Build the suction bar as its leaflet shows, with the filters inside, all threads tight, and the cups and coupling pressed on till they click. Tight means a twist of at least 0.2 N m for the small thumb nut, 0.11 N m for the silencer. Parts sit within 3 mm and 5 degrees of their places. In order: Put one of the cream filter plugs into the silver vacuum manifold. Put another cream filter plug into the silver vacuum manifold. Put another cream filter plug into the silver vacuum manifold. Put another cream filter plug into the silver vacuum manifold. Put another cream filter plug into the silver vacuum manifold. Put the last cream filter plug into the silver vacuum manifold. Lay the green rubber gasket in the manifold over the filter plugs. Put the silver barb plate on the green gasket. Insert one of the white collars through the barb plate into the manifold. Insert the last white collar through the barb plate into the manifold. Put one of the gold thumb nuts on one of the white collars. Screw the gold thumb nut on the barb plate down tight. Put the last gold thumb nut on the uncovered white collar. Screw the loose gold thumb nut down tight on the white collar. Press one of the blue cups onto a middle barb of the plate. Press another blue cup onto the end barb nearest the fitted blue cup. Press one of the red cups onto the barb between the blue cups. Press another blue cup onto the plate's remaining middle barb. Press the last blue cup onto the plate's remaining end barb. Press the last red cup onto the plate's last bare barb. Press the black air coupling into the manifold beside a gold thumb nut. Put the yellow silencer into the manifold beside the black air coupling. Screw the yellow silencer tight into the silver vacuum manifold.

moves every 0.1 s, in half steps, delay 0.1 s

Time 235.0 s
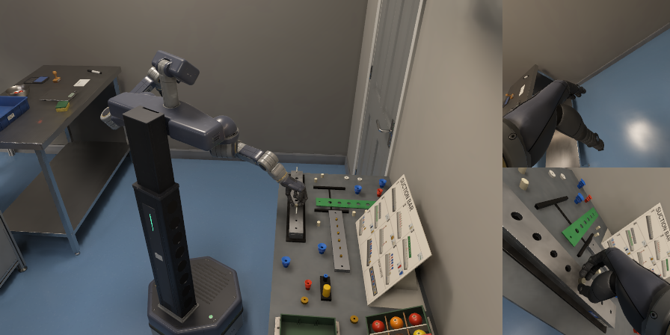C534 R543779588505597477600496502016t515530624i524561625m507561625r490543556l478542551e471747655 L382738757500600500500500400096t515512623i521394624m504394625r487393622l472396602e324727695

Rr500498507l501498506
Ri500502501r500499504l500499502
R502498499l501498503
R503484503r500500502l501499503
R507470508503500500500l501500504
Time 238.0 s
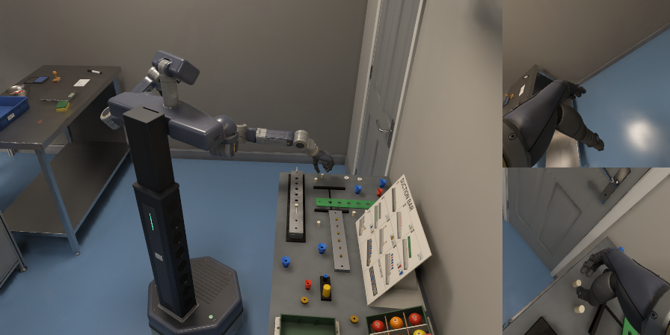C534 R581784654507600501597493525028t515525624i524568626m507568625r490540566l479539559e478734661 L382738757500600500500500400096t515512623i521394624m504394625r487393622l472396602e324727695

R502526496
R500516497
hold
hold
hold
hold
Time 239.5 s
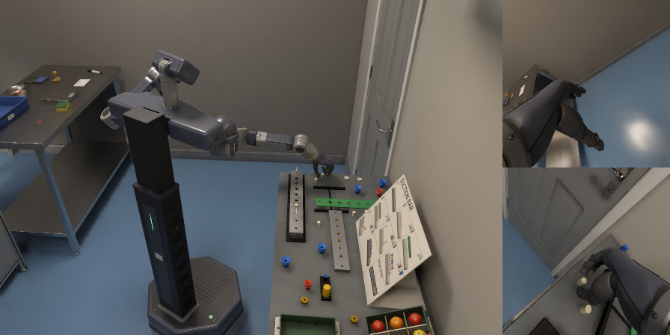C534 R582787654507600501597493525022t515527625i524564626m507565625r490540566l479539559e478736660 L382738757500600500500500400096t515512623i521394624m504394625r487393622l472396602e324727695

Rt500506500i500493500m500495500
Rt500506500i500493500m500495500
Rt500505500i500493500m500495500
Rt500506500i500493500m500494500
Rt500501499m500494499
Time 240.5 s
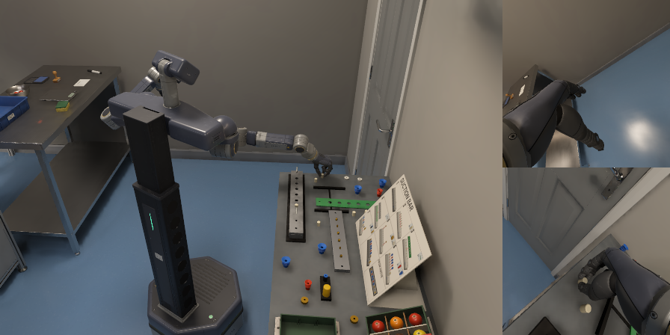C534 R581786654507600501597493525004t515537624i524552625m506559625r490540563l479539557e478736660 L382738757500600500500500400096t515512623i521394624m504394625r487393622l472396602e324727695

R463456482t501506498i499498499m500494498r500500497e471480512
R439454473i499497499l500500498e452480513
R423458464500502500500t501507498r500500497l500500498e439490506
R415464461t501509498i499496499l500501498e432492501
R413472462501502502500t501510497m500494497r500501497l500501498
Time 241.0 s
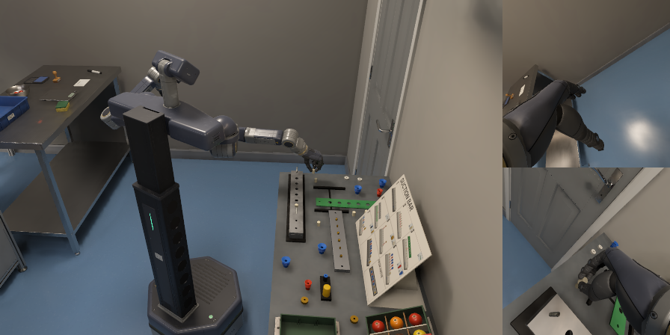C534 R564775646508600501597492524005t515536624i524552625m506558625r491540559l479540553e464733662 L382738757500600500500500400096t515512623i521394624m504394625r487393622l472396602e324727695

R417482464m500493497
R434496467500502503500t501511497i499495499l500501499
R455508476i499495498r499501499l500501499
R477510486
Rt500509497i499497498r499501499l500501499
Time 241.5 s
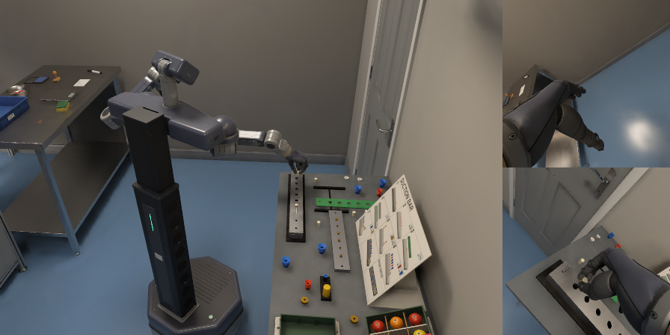C534 R548773640507600502597493522004t515536624i524552625m506558625r490542557l478541551e450734659 L382738757500600500500500400096t515512623i521394624m504394625r487393622l472396602e324727695

R500500497t500507498i499498500m500494498r500502499
hold
R500500497499500498500i499497499r500501500
R499506498496500498500
R496514501495500497500
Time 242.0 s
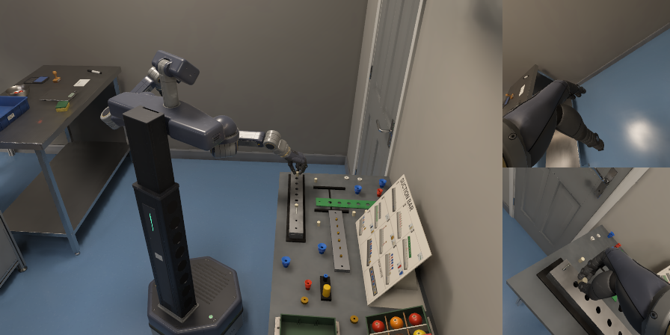C534 R548774640507600500597493522004t515536624i524552625m506558626r490543556l478542551e449735659 L382738757500600500500500400096t515512623i521394624m504394625r487393622l472396602e324727695

R498518501e483506493
R499518498499500498500e490504495
R500518497
R500516497
R500510497
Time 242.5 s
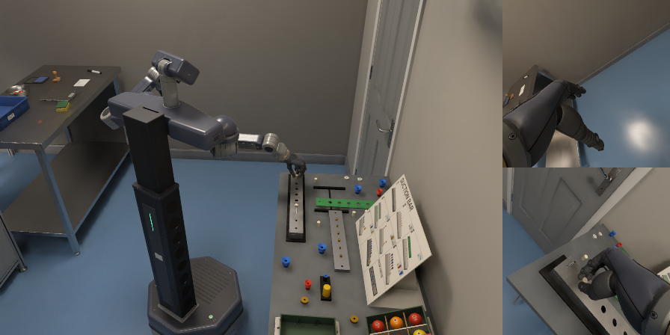C534 R548779640509600498597492523004t515536624i524552625m506558626r490543556l478542551e447737657 L382738757500600500500500400096t515512623i521394624m504394625r487393622l472396602e324727695

hold
hold
Rt501506498i499499499m500495497
Rt500502500i500499500m500498500
Rt500499500i500501500m500501500
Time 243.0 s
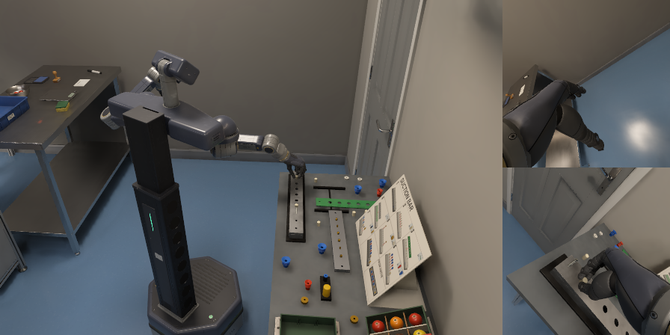C534 R548779640509600498597492523005t515536624i524552625m507559626r490543556l478542551e447737657 L382738757500600500500500400096t515512623i521394624m504394625r487393622l472396602e324727695

Rt500498500i500502500m500502500
Rt500496500i500503500m500503500
Rt500495500i500505500m500504500
Rt500488500i500514500m500510500r500498503l500498504
Rt500488499m500506499r500499503l500499503
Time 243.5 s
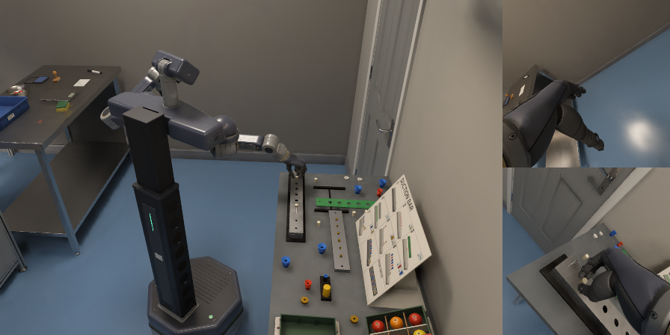C534 R548779640509600498597492523017t515530624i524559625m507565626r490543557l478541552e447737657 L382738757500600500500500400096t515512623i521394624m504394625r487393622l472396602e324727695

Rt501489499r500498506l501498506
Rl500500503
R502498496t500501500l500500503
R502482496t500504501r500500502l500500502
R504464499t500505501r500500502
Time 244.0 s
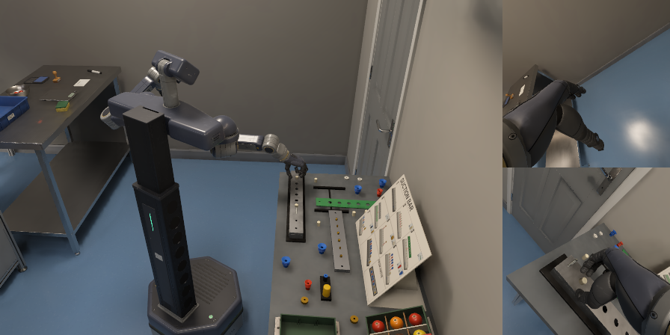C534 R548778640509600498597492523031t515522624i524568625m507568625r490541563l478540557e447736657 L382738757500600500500500400096t515512623i521394624m504394625r487393622l472396602e324727695

R515452502r500500502
R532450503r500500502l501500501
R558472508504498502500e569476524
R580498512504496502500e590486517
R587524514504498502500l500499501e588500506
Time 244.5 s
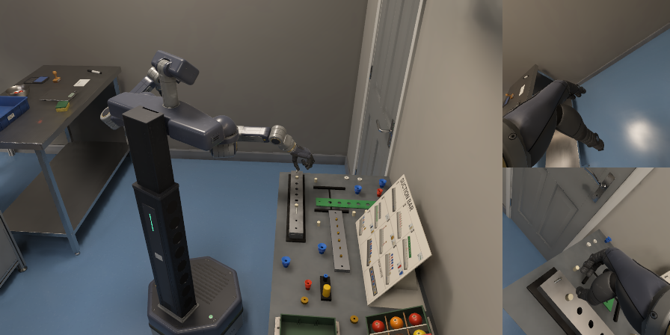C534 R560769643508600500597492524028t516525624i524568625m507568625r490541566l479540559e462731663 L382738757501600500500500400096t515512623i521394624m504394625r487393622l472396602e324727695

R580540512504498502500
R551546506
R523544501
R506528500
R502510499
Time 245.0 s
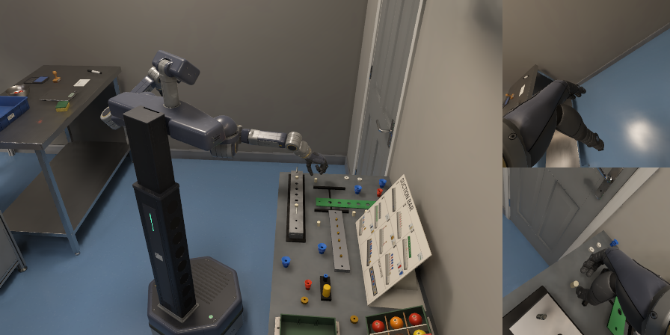C534 R572780645507600502597493525028t516525625i524568625m507568625r490541566l478539560e473735661 L382738757500600500500500400096t515512623i521394624m504394625r487393622l472396602e324727695

hold
hold
R500518497
R499536496
R500536497e498514494
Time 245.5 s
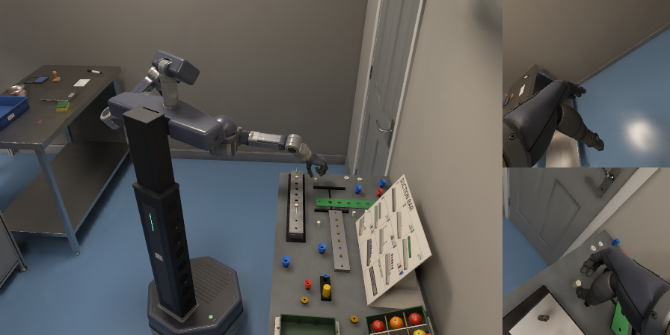C534 R572784645507600502597493525028t516525625i524568625m507568625r490541566l478539560e472737660 L382738757500600500500500400096t515512623i521394624m504394625r487393622l472396602e324727695

R500526497
R500514497
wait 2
R500500497
Rt499505500i499496500m500496500
Ri499495500m500495500
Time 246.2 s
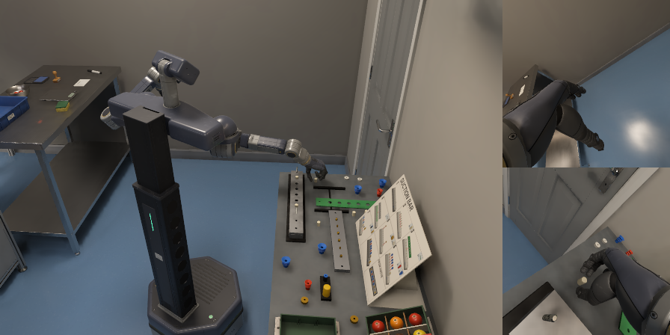C534 R572788645507600502597493525028t515525625i524568625m507568625r490541566l478539560e472739660 L382738757500600500500500400096t515512623i521394624m504394625r487393622l472396602e324727695

Rt500505500i500495500m500495500
Rt500505500i500495500m500495500
Rt500505500i500495500m500495500
Rt500505500i500495500m500495500
Rt500505500i500495500m500495500
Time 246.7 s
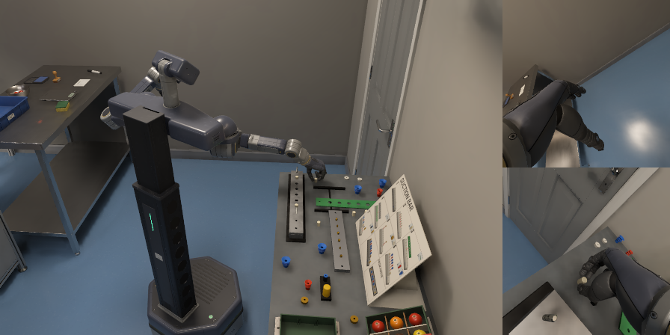C534 R572788645507600502597493525012t515533625i524560625m507560625r490541566l478539560e472739660 L382738757500600500500500400096t515512623i521394624m504394625r487393622l472396602e324727695

Rt500505500i500495500m500495500
Rt500500499i500494500m500500499
Rt500505498i499498499m499498498l500500499
Rt501510497i499497498m499496498r500500498l501501498
Rt502513496m500495498r500500497l501500497
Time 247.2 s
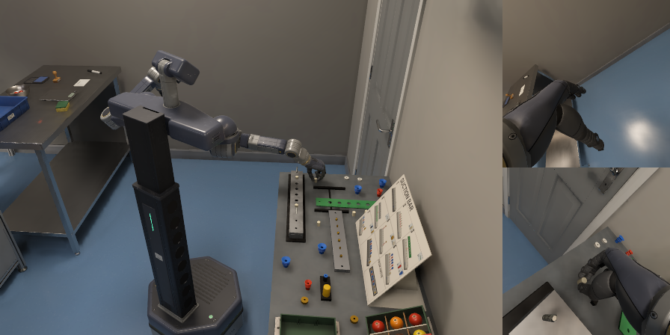C534 R572787645507600502597493525008t515534625i524556626m506558625r490541566l478539559e472739660 L382738757500600500500500400096t515512623i521394624m504394625r487393622l472396602e324727695

R500498497t501510498m500496499l501501497
R496486495t501508498r500500497
R489470491r500500497l500500498
R476454481i499496498m500495498l500500498
R461446473t500508497r500500497l500500498e480476510
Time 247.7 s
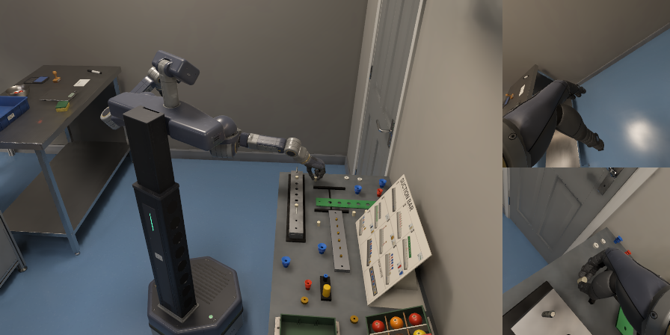C534 R570783644507600502597493525006t515536625i524557625m506558626r490541561l479540555e470737661 L382738757500600500500500400096t515512623i521394624m504394625r487393622l472396602e324727695

R447448464500502500500t500509497l500501498e468476509
R435456456t501511496i499495498m500494497r500501497l500501498e463486503
R432470453l500501498e460496500
R433488455501502502500l500501498
R446506463r500501499
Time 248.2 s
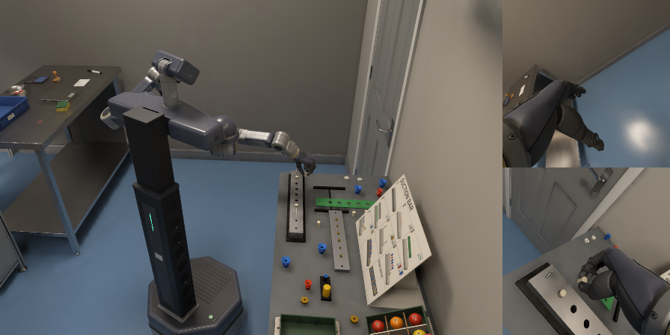C534 R554772634508600502597492523006t515536624i524556625m507558625r490541557l478541552e459734661 L382738757500600500500500400096t515512623i521394624m504394625r487393622l472396602e324727695

R463516474
R484512485498500501500
R496504493r499501499
hold
hold
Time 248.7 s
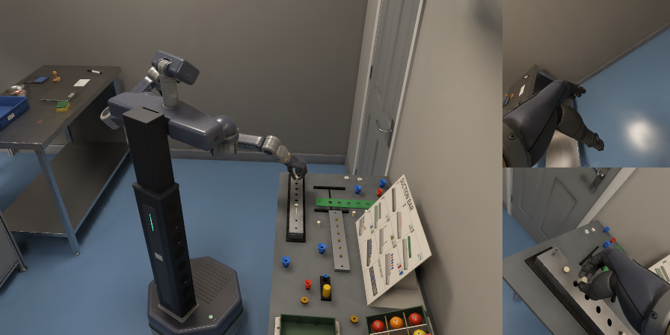C534 R547774629507600501597493523006t515536624i524556625m507558625r490543556l478542551e455736660 L382738757500600500500500400096t515512623i521394624m504394625r487393622l472396602e324727695

R500506500496500498500
R497514500493500498500
R499516498494500500500
R500518497
R500518497
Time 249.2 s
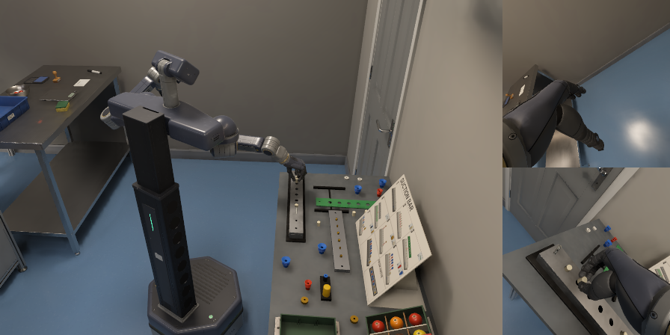C534 R547777629508600497597493523006t515536624i524556625m507558625r490543556l478542551e452738658 L382738757500600500500500400096t515512623i521394624m504394625r487393622l472396602e324727695

R500516497
R500510497
hold
hold
Rt500508497i499496499m499495498
Rt500503499i500499499m500498499
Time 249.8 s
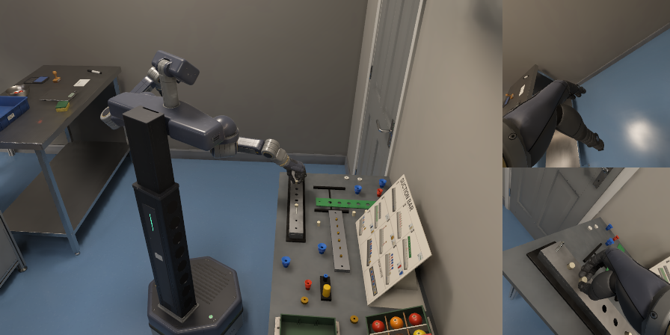C534 R547779629508600497597493523006t515536624i524556625m507558625r490543556l478542551e451739657 L382738757500600500500500400096t515512623i521394624m504394625r487393622l472396602e324727695

Rt500499500i500501500m500501500
Rt500498500i500502500m500502500
Rt500497500i500503500m500503500
Rt500496500i500504500m500504500
Rt500490500i500509500m500509500r500500503l500499501
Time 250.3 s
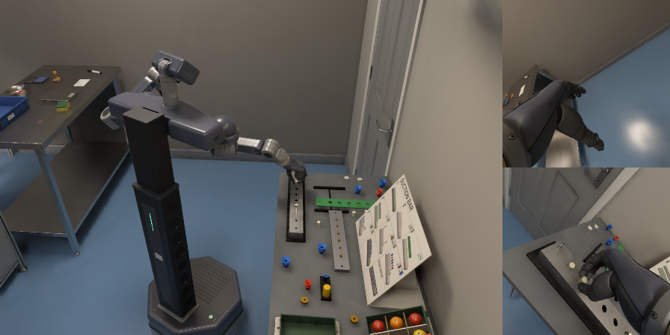C534 R547779629508600497597493523011t515534624i524559625m507561625r490543556l478542551e451739657 L382738757500600500500500400096t515512623i521394624m504394625r487393622l472396602e324727695

Rt500489500m500507500r500499504l501498505
Rt500490500r500498507l500499504
Rt500493500l500499503
R502498496r500500503l500500502
R506484495t500500501i499501501r500500502
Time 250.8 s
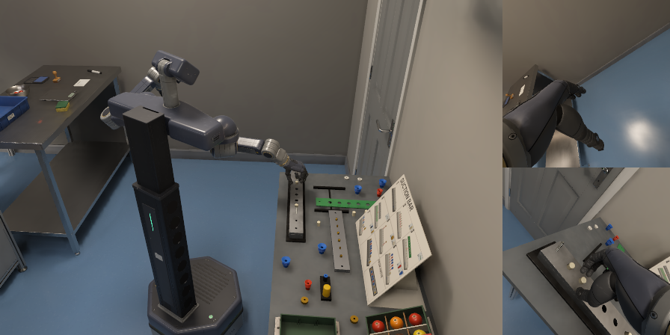C534 R547779629508600497597493523031t515522624i524567625m507568625r490541563l478540556e452739657 L382738757500600500500500400096t515512623i521394624m504394625r487393622l472396602e324727695

R515470490t500503501r500500502l501500502e524484516
R530468479t500504500
R547472469502500499500r500500502l500500502
R568482453l500500502
R586488443503500500500t500501500e631498494
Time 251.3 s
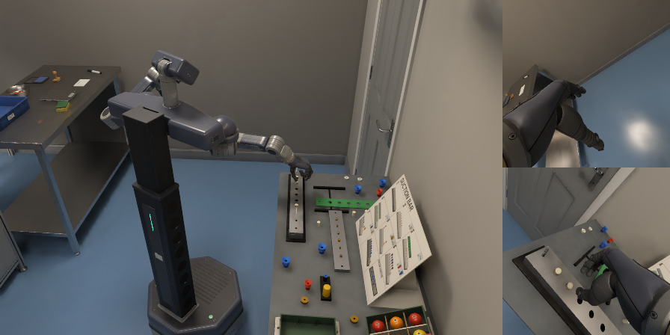C534 R555772624509600498597492523029t515525624i523568626m507568625r490541566l478540558e470738660 L382738757501600500500500400096t515512623i521394624m504394625r487393622l472396602e324727695

R593492439e634490483
R595494438503498500500e625490473
R592498438e616488462
R592500438e604488454
R592504438502500499500e594490447
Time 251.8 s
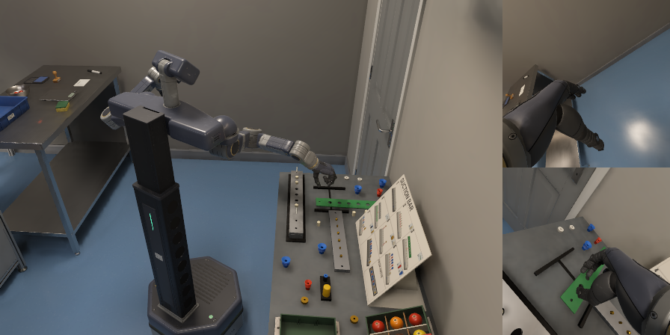C534 R581771608507600499597493524028t515525624i523568626m507568625r490541566l478540560e504735652 L382738757500600500500500400096t515512623i521394624m504394625r487393622l472396602e324727695

R593510439503500500500e589488441
R593514439e581490434
R592514441502500499500e572488431
R589518443e566488426
R584522447502500499500e556490424
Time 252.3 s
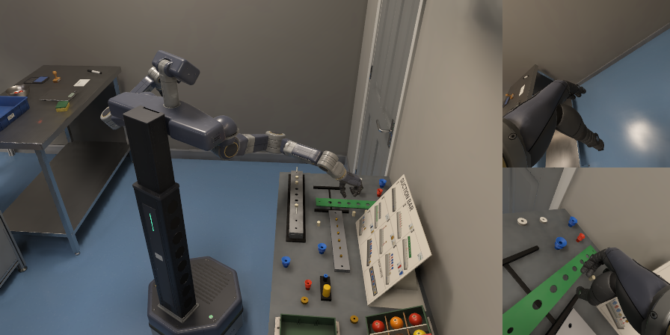C534 R606774592506600501597494525028t515525624i523568626m507568625r490541566l478540560e526731632 L382738757500600500500500400096t515512623i521394624m504394625r487393622l472396602e324727695

R565526459e540496436
R543528473e523502456
R521518487
hold
hold
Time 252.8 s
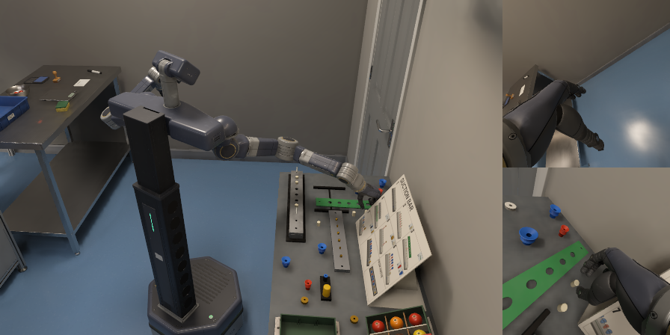C534 R619780584506600501597494525028t515525624i523568626m507568625r490541566l478540560e533731621 L382738757500600500500500400096t515512623i521394624m504394625r487393622l472396602e324727695

R497500503502500499500
hold
R499502498
R500516500
R498532501
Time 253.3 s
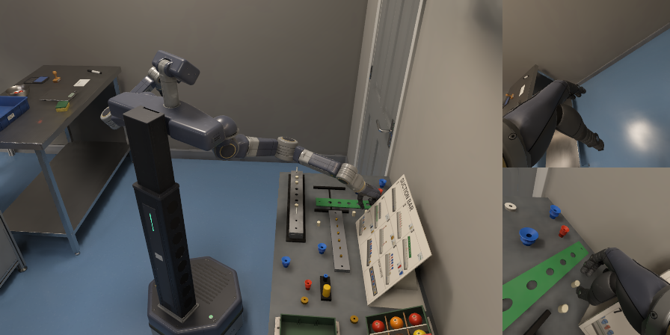C534 R619781584507600502597493525028t515525624i523568626m507568625r490541566l478540560e532732621 L382738757500600500500500400096t515512623i521394624m504394625r487393622l472396602e324727695

R497532500
R497526500
R499514498
hold
hold
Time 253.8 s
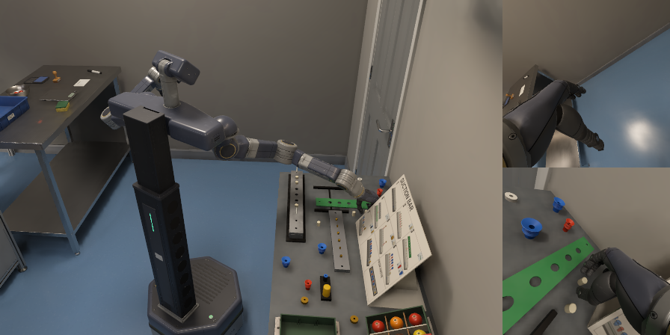C534 R619788584507600502597493525028t515525624i523568626m507568625r490541566l478540560e532734621 L382738757500600500500500400096t515512623i521394624m504394625r487393622l472396602e324727695

hold
hold
hold
R497498500
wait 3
Rt500505500i500493500m500495500
hold
Rt500505500i500493499m500495500
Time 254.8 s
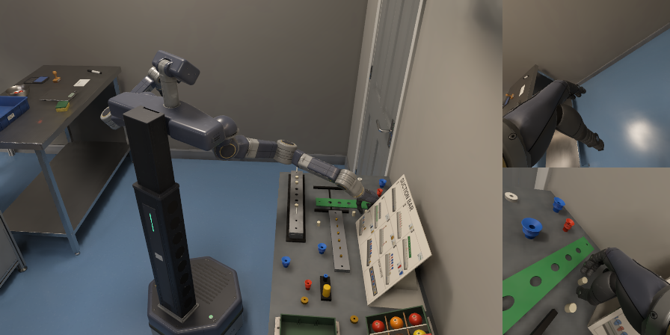C534 R619788584507600502597493525023t515528624i524565626m507566625r490541566l478540560e531734621 L382738757500600500500500400096t515512623i521394624m504394625r487393622l472396602e324727695

Rt500504500i500493499m500495500
Rt500504500i500494500m500495500
Rt500504500m500495500
Rt500504500i500495500m500494500
Rt499500500i500494500m500494500
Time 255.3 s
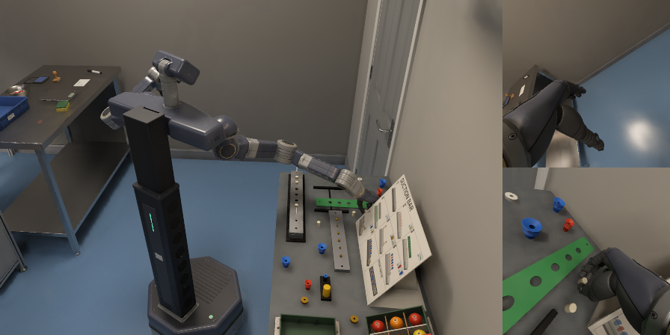C534 R619788584507600502597493525009t516533625i524556626m507559626r490541566l478540560e531734621 L382738757500600500500500400096t515512623i521394624m504394625r487393622l472396602e324727695

Rt500503499i500498499m499498499r500499499
Rt500509497i499498498m499498497r500500498l501500498
Rt501515495i499498498m499497497r500500497
Rt501512496r500500497l501500497
R496492501i499495499m500494498r500500497
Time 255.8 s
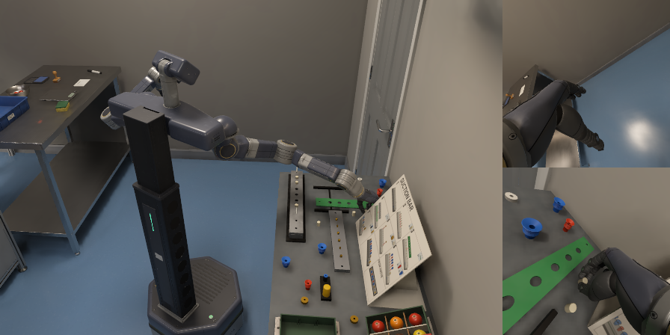C534 R619788584507600502597493525005t516536624i524554625m506558625r490541564l479540558e531734621 L382738757500600500500500400096t515512623i521394624m504394625r487393622l472396602e324727695

R487476503i499495498r500500497l501500498
R472464511m500493497r500500497l501500498
R453462520r500500497l500500498e477494547
R434466531e463494564
R420470536500502500500t500509497r500501497l500500498
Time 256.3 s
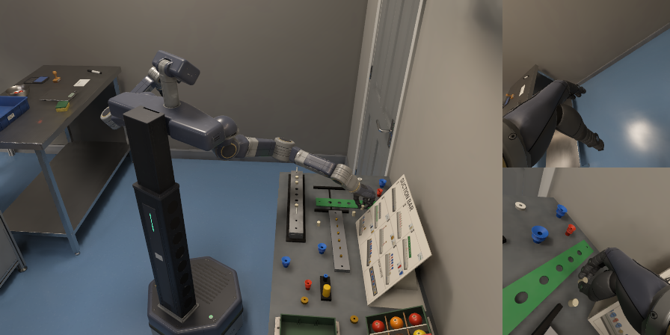C534 R611780588507600502597493525005t516536624i524554625m506558625r490540560l479540554e526733631 L382738757500600500500500400096t515512623i521394624m504394625r487393622l472396602e324727695

R412472540
R408476541e438508563
R407480542r500501498l500501499e435504560
R408482541e431504555
R408486541e426506549
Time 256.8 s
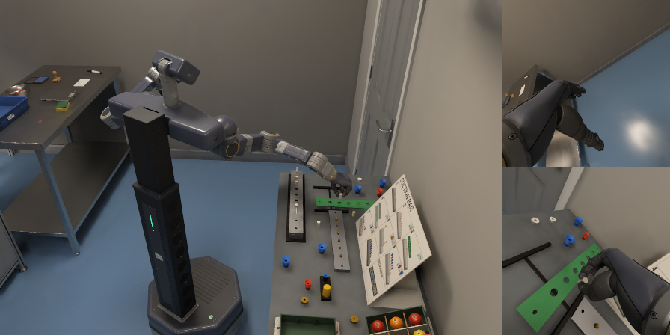C534 R587774600508600502597492524005t516536624i524554625m506557625r490541557l478540552e509735648 L382738757500600500500500400096t515512623i521394624m504394625r487393622l472396602e324727695

R407488542501502502500r500502499l500501499e418506546
R407492542e409506542
R407496542e403506535
R408500541e396502530
R412504540e389498523
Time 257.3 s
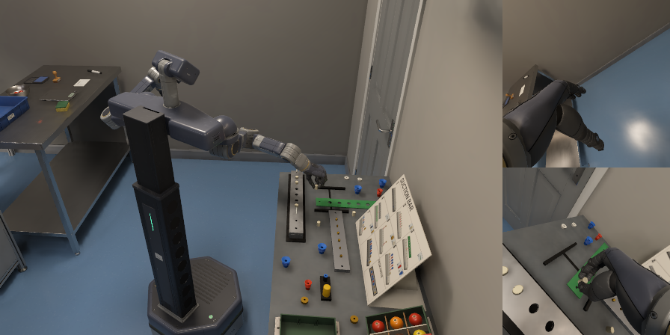C534 R561771612508600502597492523005t516536624i524554625m506557625r490543556l478542551e482737659 L382738757500600500500500400096t515512623i521394624m504394625r487393622l472396602e324727695

R426508533
R445516525
R467518513
R489510502500502503500
hold
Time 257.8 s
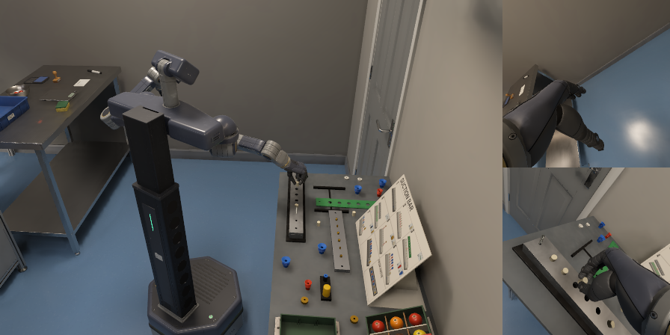C534 R546774619508600502597492522005t516536624i524554625m506557625r490543556l478542551e463738660 L382738757500600500500500400096t515512623i521394624m504394625r487393622l472396602e324727695

R502500499501500502500
Rt499509497
R500500497
R500502497499500498500
R500506497497500497500
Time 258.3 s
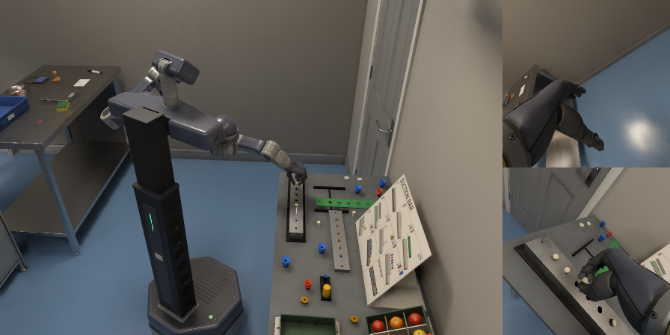C534 R546774619507600502597493522005t515536624i524553625m506557625r490543556l478542551e463737660 L382738757500600500500500400096t515512623i521394624m504394625r487393622l472396602e324727695

R499506496498500494500
R499506498498500494500
R499510498498500494500
R499514498
R500518497
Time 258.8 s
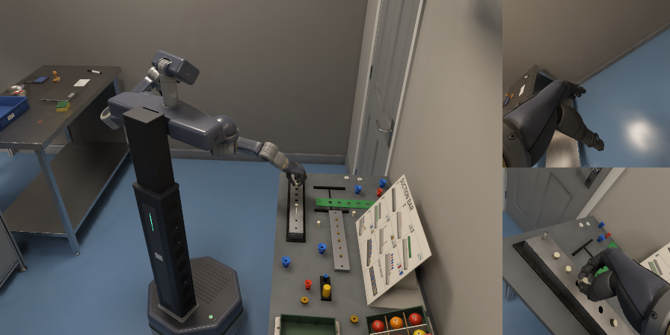C534 R546776619512599499597489522005t515536624i524553625m506557625r490543556l478542551e457740658 L382738757500600500500500400096t515512623i521394624m504394625r487393622l472396602e324727695

R502518499
R500514497
hold
hold
hold
